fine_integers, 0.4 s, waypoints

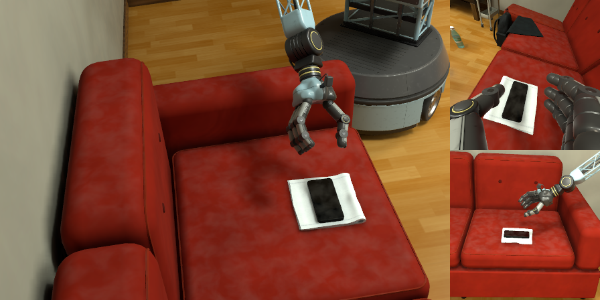R 919 288 553, 58 58 -57, 78 -59 20, 80, tips 0 -53 176, 30 50 178, 0 50 178, -30 53 178. Camera 1915 838 1551, -55 -50 -67, -61 79 -9
91917,28842,55315,-22510,-12643,-13048,7965,0,-5304,17587,3034,5035,17772,0,4991,17796,-3035,5341,17807

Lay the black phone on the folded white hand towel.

done
